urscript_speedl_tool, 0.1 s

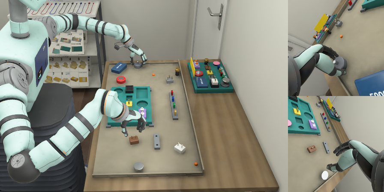R -48 725 784, 0 100 0, 85 0 53, 40, tips 12 13 104, 18 65 105, 4 65 105. L -43 841 1459, 0 100 0, -97 0 24, 44, tips 13 -9 105, 18 -66 106, 4 -64 106. Base. Camera 1670, -1 59 81, 100 1 0

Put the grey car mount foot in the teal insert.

speedl(in_tool([0.000, 0.000, 0.000, 0.00, 0.00, 0.00]), a=5) # right
rq_move(131) # right
set_thumb([0.000, 0.000, 0.000]) # right
set_index([0.000, 0.000, 0.000]) # right
set_middle([0.000, 0.000, 0.000]) # right
speedl(in_tool([0.000, 0.000, 0.000, 0.00, 0.00, 0.00]), a=5) # left
rq_move(143) # left
set_thumb([0.000, -0.010, 0.000]) # left
set_index([0.000, 0.018, 0.000]) # left
set_middle([0.000, 0.000, 0.000]) # left
set_base([0.000, 0.000, 0.00])
